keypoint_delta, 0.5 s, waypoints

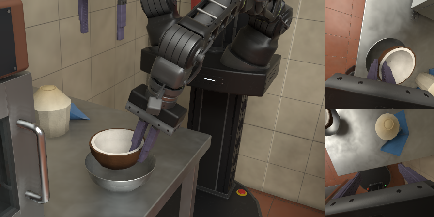R -157 267 1076, 0 100 0, -90 0 44, 110. L -27 438 715, -27 95 13, -85 -30 42, 13. Camera 532, 2 42 91, 100 -6 0

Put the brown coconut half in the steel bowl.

R500500500500500500500500500 L501543499510503496488496507
